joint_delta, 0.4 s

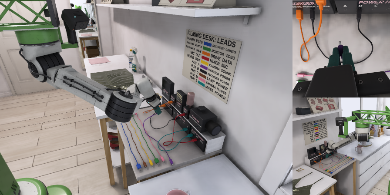R joints 53 77 -114 119 43 -65 68, 856 30 891, 41 8 -91, 20 -98 0, 11. Torso joints 461. Base. Camera 473 -799 1492, 30 82 -48, 94 -35 -1

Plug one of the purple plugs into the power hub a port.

R437465521364498504543490 B500500500
